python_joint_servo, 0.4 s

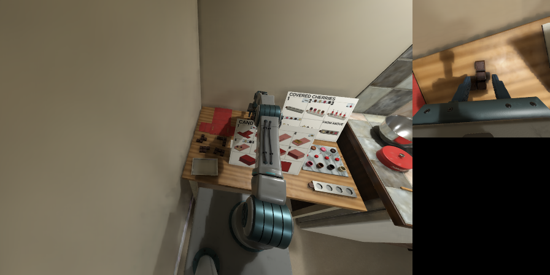R joints 5 79 -6 41 5 48 6, 807 -95 41, 22 -6 -97, -25 -97 0, 44. Torso joints 613. Base. Head 8 54. Camera -3 160 815, 58 8 -81, 14 -99 0
arm.servo_j([0.083, 1.379, -0.103, 0.710, 0.089, 0.832, 0.106])
arm.gripper.move(0.044)
torso.move(0.613)
base.move(0.000, 0.000, 0.000)
head.move(0.140, 0.942)

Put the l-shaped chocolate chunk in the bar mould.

arm.servo_j([0.084, 1.376, -0.102, 0.719, 0.090, 0.821, 0.104])
arm.gripper.move(0.047)
base.move(0.000, 0.000, -0.001)
